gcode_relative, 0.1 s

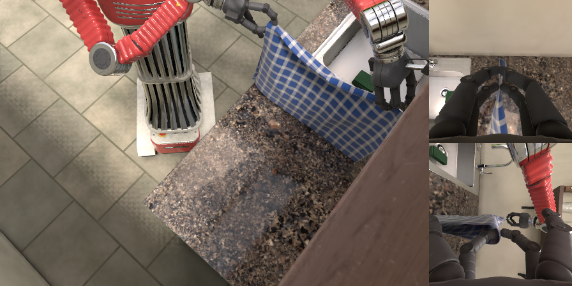R 323 385 1257, 35 92 -17, 6 17 98, 126, tips 18 -105 127, 18 79 144, -18 6 139, -18 -9 139. L 606 645 1260, 43 43 -79, 70 -71 0, 0, tips 18 2 147, 18 -7 148, -18 -9 148, -18 7 148. Camera 950 166 1990, -35 3 -93, 8 100 0

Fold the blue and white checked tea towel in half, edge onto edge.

G4 P0
